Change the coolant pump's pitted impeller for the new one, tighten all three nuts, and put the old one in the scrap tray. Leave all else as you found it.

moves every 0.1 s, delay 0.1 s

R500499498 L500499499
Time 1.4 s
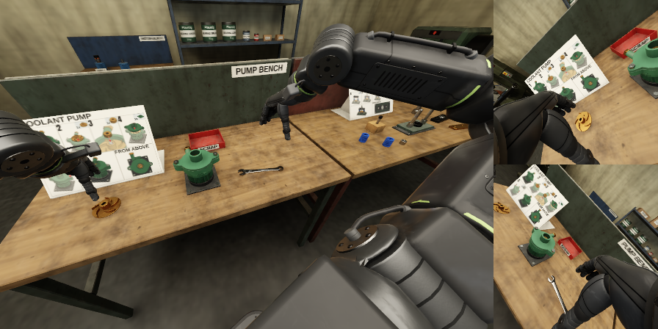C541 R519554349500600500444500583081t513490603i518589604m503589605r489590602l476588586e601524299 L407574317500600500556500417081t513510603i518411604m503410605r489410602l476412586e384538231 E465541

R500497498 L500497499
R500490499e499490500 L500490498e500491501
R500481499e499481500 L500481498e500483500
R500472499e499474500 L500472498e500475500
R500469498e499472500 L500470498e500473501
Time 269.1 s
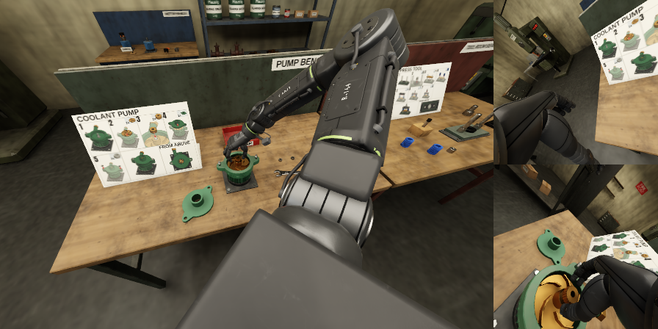C547 R491614364498600506404500473038t513514605i520565606m505565605r492533555l482533550e558520337 L381572280500600500582500442081t513510603i518411604m503410605r489410602l476412586e390535191 E444548

R503500498506433505500
R504499499505433505500e485535517
R504499500504442505500e479523515
R503499500502463504500e483512510
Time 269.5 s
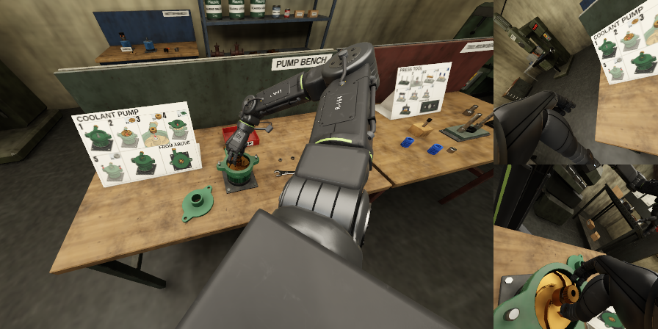C547 R492614363487599507451500413038t513514605i520565606m505565605r492533555l482533550e556532342 L381572280500600500582500442081t513510603i518411604m503410605r489410602l476412586e390535191 E444548

Rt500505500i500495500m500496500
R501499498500496501500i500494500
R501499498500501500500t500505500i500494500m500495500
Rt500505500i500494500m500495500
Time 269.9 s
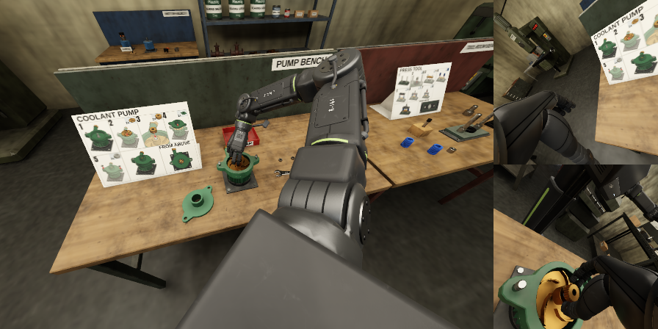C547 R492615363483598505472500404031t513518605i520560606m505562605r492533555l482533550e553535345 L381572280500600500582500442081t513510603i518411604m503410605r489410602l476412586e390535191 E444548

R501499498500502500500t500505500i500494500m500496500
Rt500500499i500494500m500495500
Ri500494499m500496500
Ri500499499m500496500
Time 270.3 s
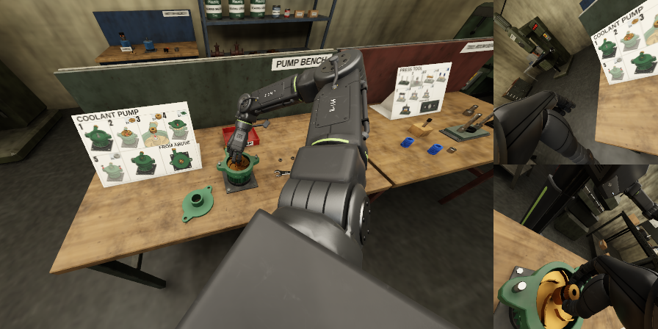C547 R492615363483598505470500405023t513519604i520554606m505555605r492533555l482533550e554535344 L381572280500600500582500442081t513510603i518411604m503410605r489410602l476412586e390535191 E444548

Rm500495500
R500499499
Rm501500500
Rt500506500i499497500m500498499
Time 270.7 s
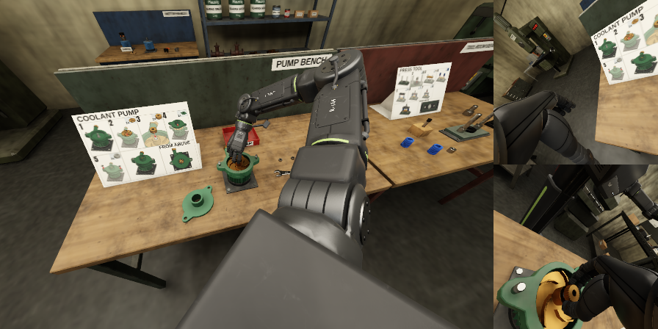C547 R492615363483598505470500405023t513518604i520554605m505553606r492533555l482533550e553535345 L381572280500600500582500442081t513510603i518411604m503410605r489410602l476412586e390535191 E444548

R501499499500502500500t501511499i499494499m500496498r500500498l501500498
R500499499500518498500t501513497i499493498m500494497
R499499498498538496500t500509498i499495498m500495498r500500497
R498498498497555495500t501510498i499493498m500493498l501500498e517480487
